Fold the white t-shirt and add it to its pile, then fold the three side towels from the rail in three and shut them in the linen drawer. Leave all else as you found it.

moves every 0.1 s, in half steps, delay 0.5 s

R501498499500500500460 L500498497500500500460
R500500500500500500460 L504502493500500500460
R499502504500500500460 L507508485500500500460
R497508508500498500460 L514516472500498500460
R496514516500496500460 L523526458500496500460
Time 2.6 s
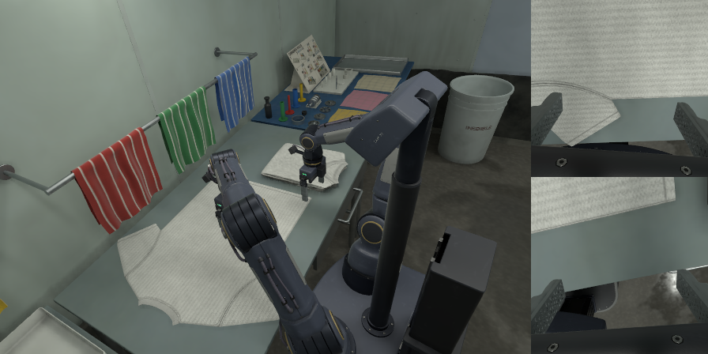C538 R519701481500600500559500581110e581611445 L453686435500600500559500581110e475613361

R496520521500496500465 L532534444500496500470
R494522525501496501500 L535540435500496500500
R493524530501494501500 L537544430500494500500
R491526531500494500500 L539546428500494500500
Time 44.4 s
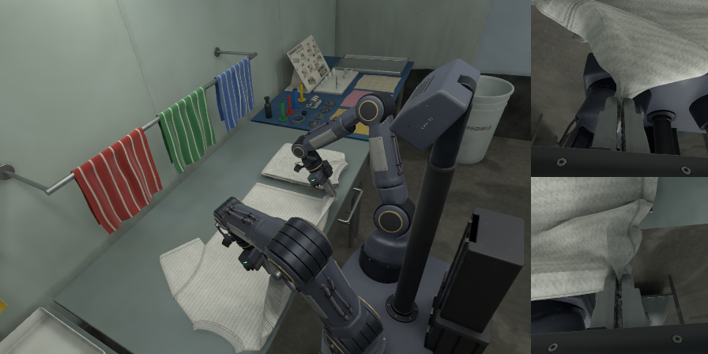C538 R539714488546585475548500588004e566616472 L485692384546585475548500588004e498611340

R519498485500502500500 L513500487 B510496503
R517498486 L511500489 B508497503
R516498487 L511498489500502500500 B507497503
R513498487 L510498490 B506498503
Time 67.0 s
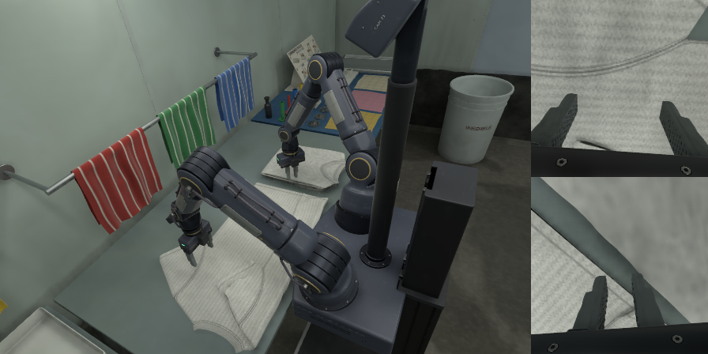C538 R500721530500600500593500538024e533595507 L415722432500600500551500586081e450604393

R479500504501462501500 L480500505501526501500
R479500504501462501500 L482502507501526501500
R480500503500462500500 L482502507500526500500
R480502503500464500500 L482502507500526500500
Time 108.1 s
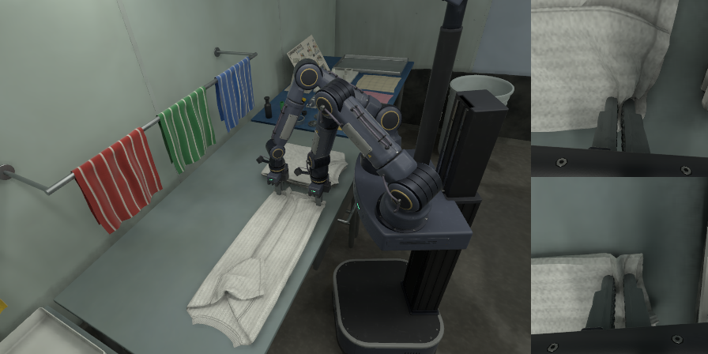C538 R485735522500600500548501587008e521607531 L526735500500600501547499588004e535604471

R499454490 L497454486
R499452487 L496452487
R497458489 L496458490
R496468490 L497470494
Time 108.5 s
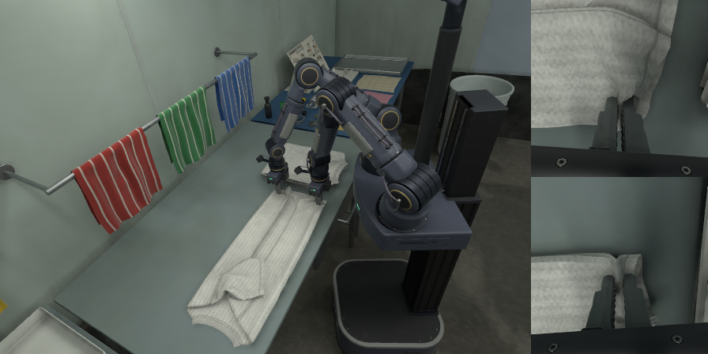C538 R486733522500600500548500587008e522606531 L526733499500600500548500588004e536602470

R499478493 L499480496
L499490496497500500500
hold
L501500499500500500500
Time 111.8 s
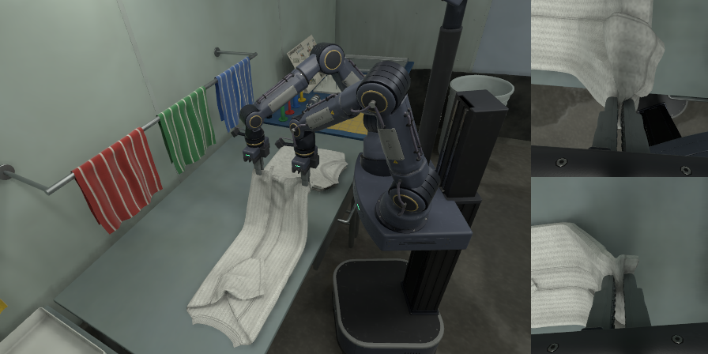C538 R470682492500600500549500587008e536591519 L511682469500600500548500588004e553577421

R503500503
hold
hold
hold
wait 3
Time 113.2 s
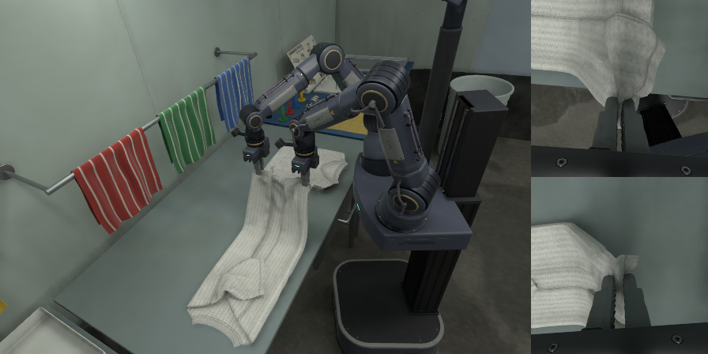C538 R470682492500600500548500587008e536591519 L511682469500600500548500588004e553577421

B528561500
B529563500
B528561500
B527559500
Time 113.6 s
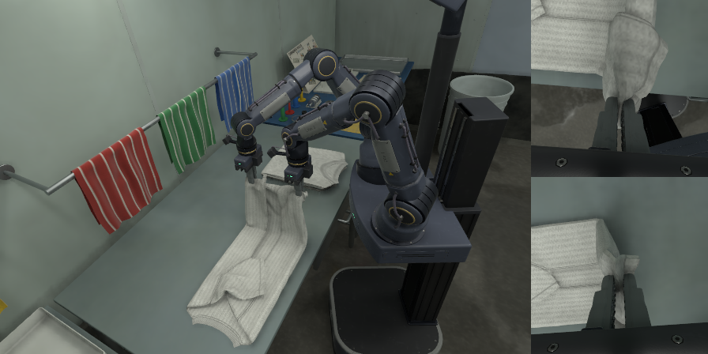C538 R462682477500600500548500587008e530591507 L503682455500600500548500588004e546577409

B524552500
B521546499
B517537500
B512526500
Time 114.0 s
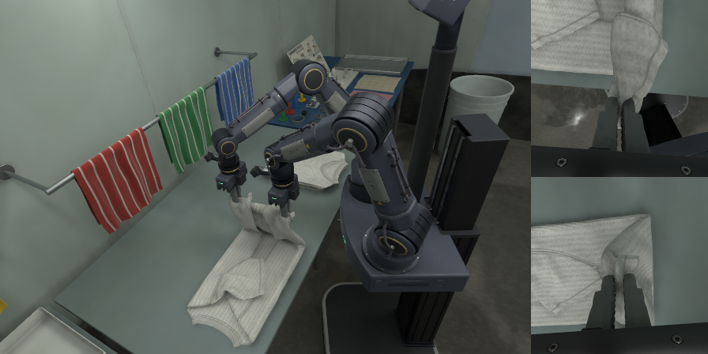C538 R449682453500600500548500587008e517591484 L490682430500600500548500588004e534577385

B506514500
hold
hold
hold
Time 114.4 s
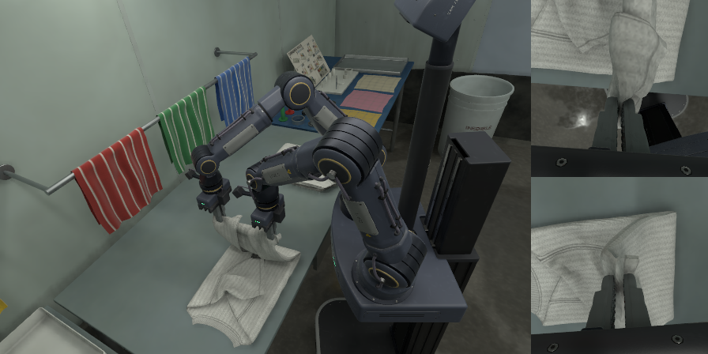C538 R439682433500600500549499587008e506591462 L479682410500600500548500588004e522577364

hold
hold
hold
hold
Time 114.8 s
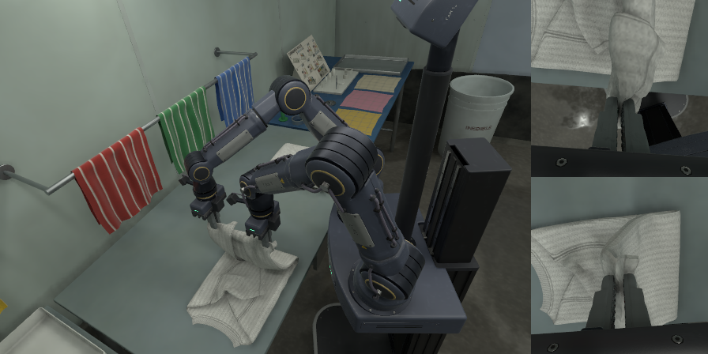C538 R436682428500600500549500587008e502591455 L477682405500600500548500588004e519577357

hold
hold
hold
hold
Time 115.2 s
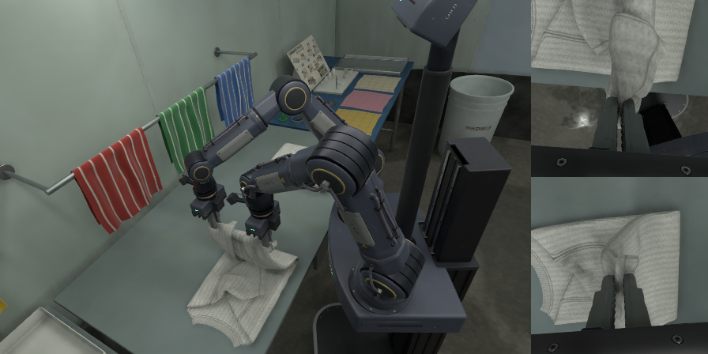C538 R436682428500600500549500587008e502591455 L477682405500600500548500588004e519577357

R500504497 L500504497
R497512491501500499500 L497512491501500499500
R493522484504500499500 L493522484504500499500
R489530477506500497500 L490530479506500497500
R488536470506500497500 L488538473507500496500
R486542466507500496500 L485544470507500496500
R483546466509500497500 L482548467509500494500
R483550469509498497500 L483550469510500496500
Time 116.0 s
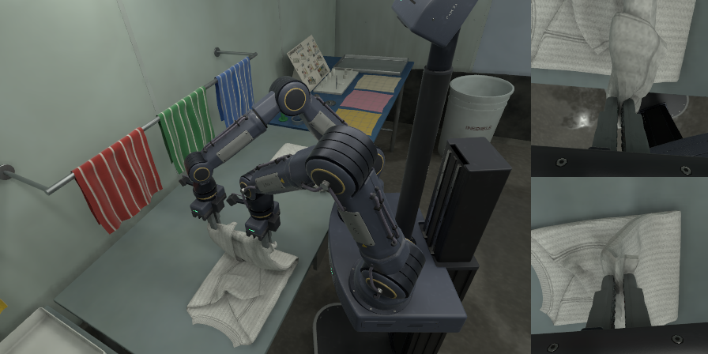C538 R436683428501600501549499587008e501592455 L477683405500600500548500588004e518578357

R485552470509498497500 L485550470509500497500
R488552473507500496500 L489550472507500496500
R488554473507500496500 L488552473507500496500
R486554474507500496500 L488554476509500497500
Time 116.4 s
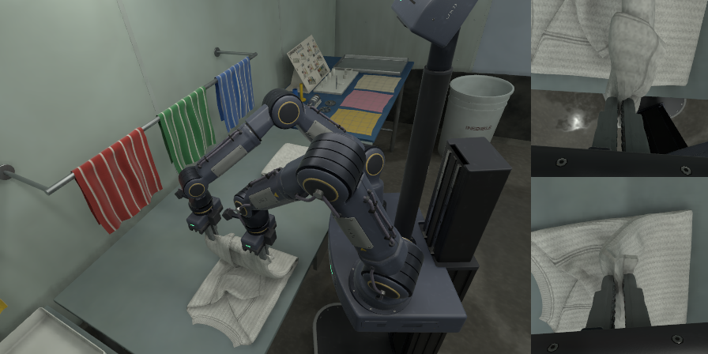C538 R433691422503600505549494587008e496598448 L474691400503600505548494588004e513580355

R489554474510500496500 L488556476510500496500
R490554476510500496500 L490558476510500496500
R490554476510500496500 L490558476511500494500
R489552480511500494500 L492556477511500494500
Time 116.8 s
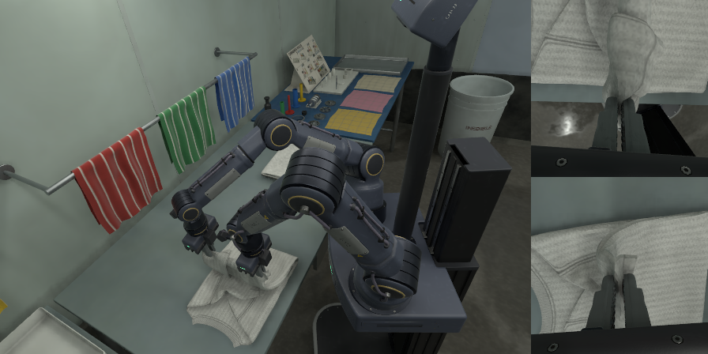C538 R429702415506599511548487587008e489609439 L470702393507599511548487587004e505584353

R492548483511500494500 L493550479511500494500
R496542487510500496500 L496540484509500494500
R500530492507500496500 L496528490507500496500
R500520497 L499518496
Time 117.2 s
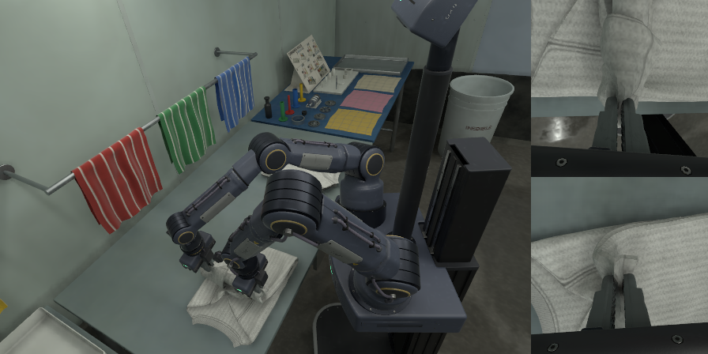C538 R426713410510598518547480586008e485622432 L467713388510598517547480586004e496592348

R501510501501500499500 L500508500503500500500
R503502503
hold
hold
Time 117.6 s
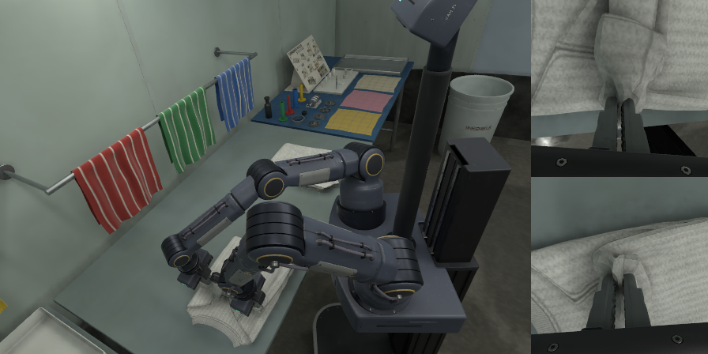C538 R424722406513596524546472584008e482639425 L465723383513596524546472584004e489601341

hold
hold
hold
L501498504
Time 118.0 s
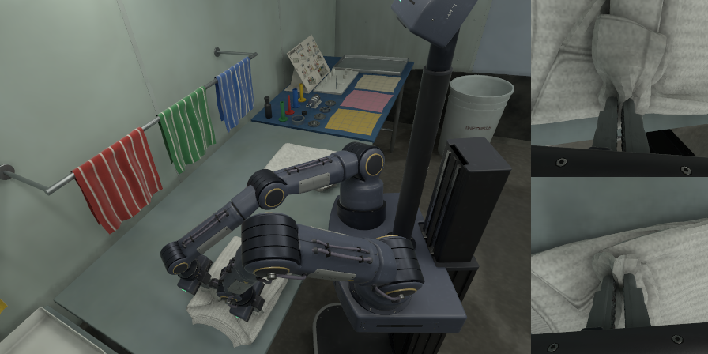C538 R424726405515595527546469583008e481645424 L465727382515595527546469583004e487604339

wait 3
R501502501499500501500 L503500500499500501500
R500506500497500503500 L501504499496500501500
R500508500494500503500 L503508497494500503500
R499510499493500504500 L501510496494500503500
R499510499 L501508496494500503500
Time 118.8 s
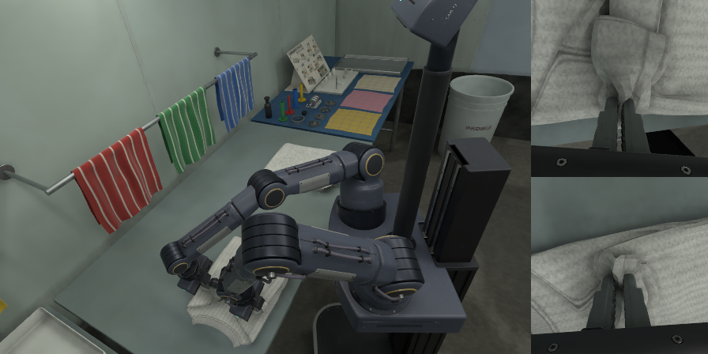C538 R424726405515595527546469583008e481645424 L465727383515595527546469583004e487604340

R499508499496500504500 L500506497494500503500
hold
L503500500
R503498500
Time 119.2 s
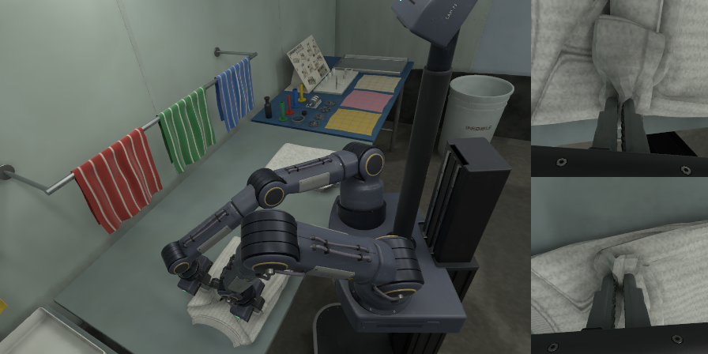C538 R424728405514596525546472584008e481645424 L465728382514596525546472584004e486604341

hold
hold
R503500503500500500520 L503498503500500500520
hold
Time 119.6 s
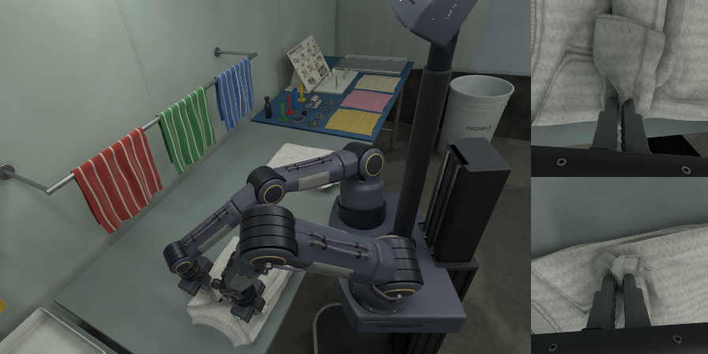C538 R423729404512597522547475585008e481643425 L465729381512597521547475585004e486604344

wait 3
R501498501
hold
L501500501
hold
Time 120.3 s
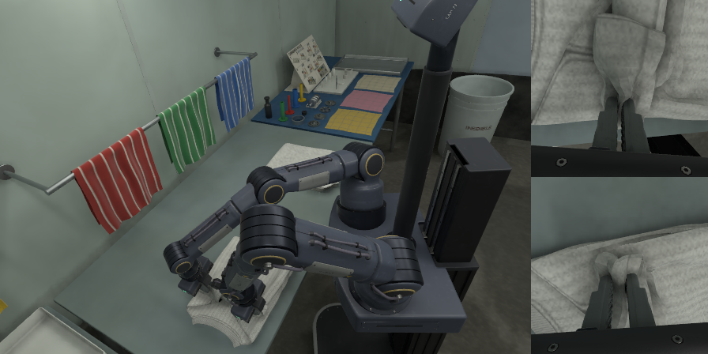C538 R423730404512597522547475585020e481643425 L465729381512597521546475585011e486603344

hold
hold
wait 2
R503498503
hold
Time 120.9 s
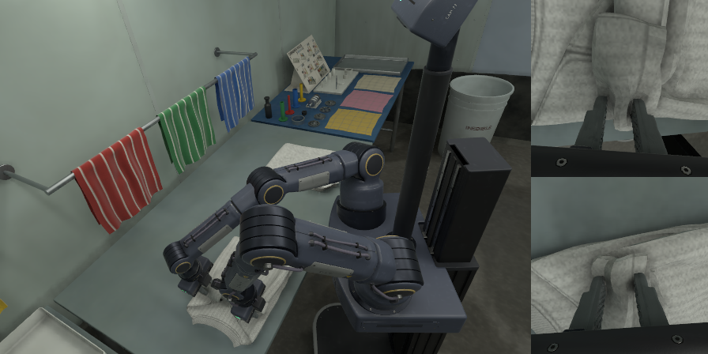C538 R423730404512597522547475585028e481644425 L465729381512597521546475585024e486604344

R503498503
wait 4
R503500500496500501500 L501500499497500503500
R503500497493500504500 L500502497493500504500
R499500493487500507500 L497502494487500507500
R496502490483498508500 L494504491484500510500
R493504487479498510500 L492506486479502513500
R492504480476500512500 L489506480477500514500
R490504476479500513500 L486504477479500513500
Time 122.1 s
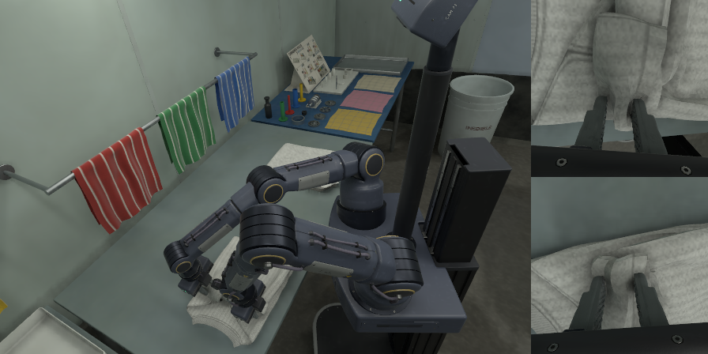C538 R423730404511597521547476585028e481643425 L465729381512597521547476585024e486603344

R486502474480500511500 L486502474482500510500
R485502473486500508500 L488500473486500508500
R485498473489500506500 L488498473489500506500
R488498470493500504500 L488500473493500504500
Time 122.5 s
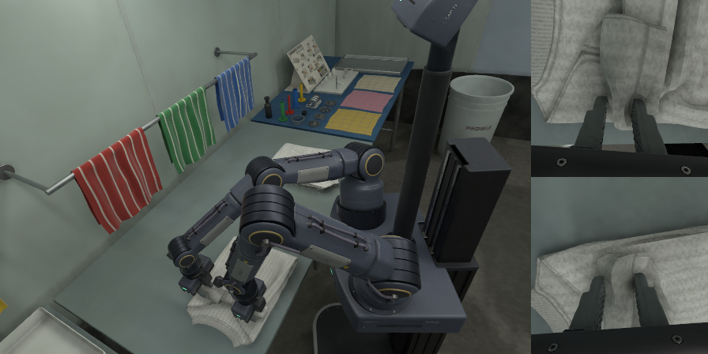C538 R422731401505600508548490587028e481637429 L463731378504600508548491587024e486601353

R488498473494500503500 L486500474494500503500
R489498472 L486498472494500503500
R489496474496500504500 L488494473494500503500
R492488480496500504500 L490486479496500504500
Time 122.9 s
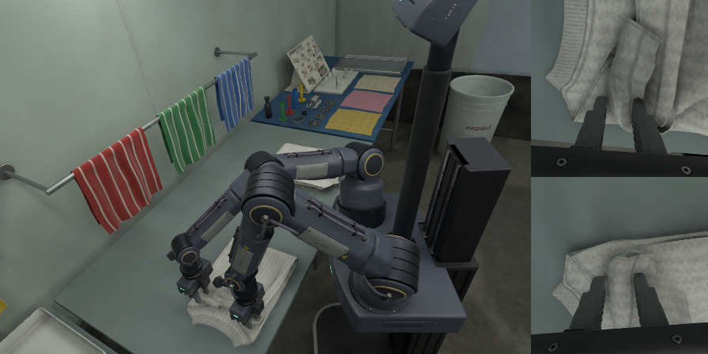C538 R418731396498600496548505588028e480634431 L460731373498600496548504588024e487599364

R492476486494500503500 L493476484
R494464491496500501500 L497464491497500503500
R497456497496500501500 L500456497496500501500
R501452499497500503500 L503454500496500501500
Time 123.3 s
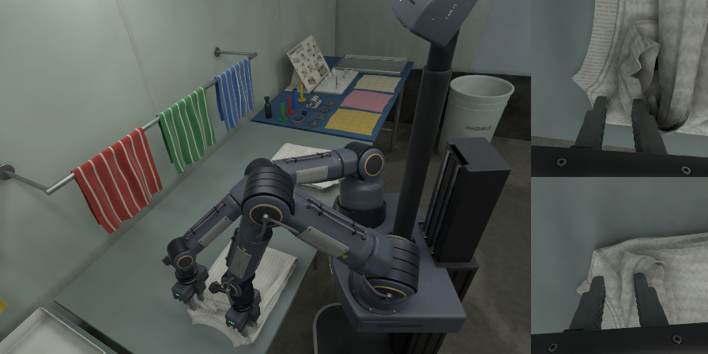C538 R415731390497600493548508588028e480639429 L457731367496600492548509587024e487600364

R506458503497500503500 L504458501496500501500
R504468501 L503468500
R503480503 L501480501
R501490501 L501490501
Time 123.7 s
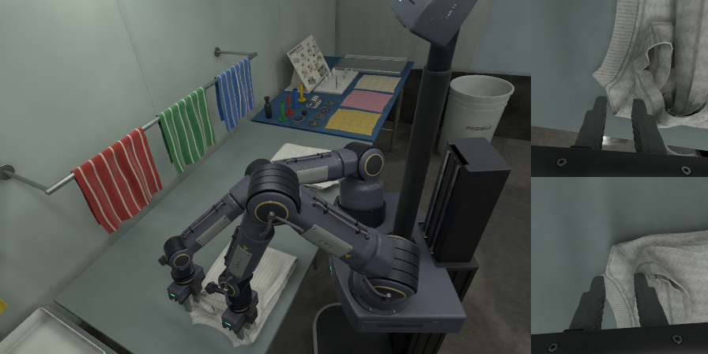C538 R413726387495599490548512587028e480639429 L455726364494599490548512587024e489597363

hold
hold
hold
hold
